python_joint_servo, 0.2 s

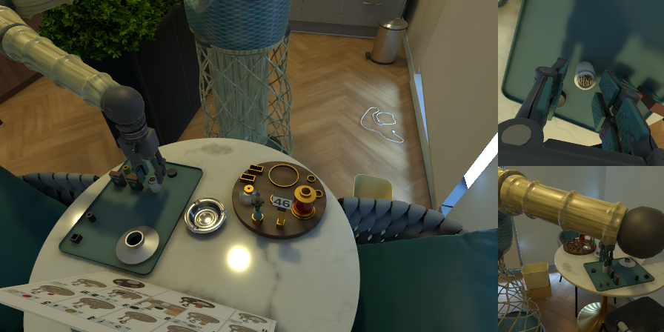R joints 65 74 93 120 73 75 66, 564 -393 828, 0 0 -100, -31 -95 0, 41. Torso joints 716. Camera 1169 -229 1431, -68 13 -72, 22 98 -3
arm.servo_j([1.138, 1.297, 1.617, 2.098, 1.283, 1.312, 1.152])
arm.gripper.move(0.041)
torso.move(0.716)

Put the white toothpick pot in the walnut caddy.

arm.servo_j([1.138, 1.308, 1.612, 2.098, 1.283, 1.308, 1.144])
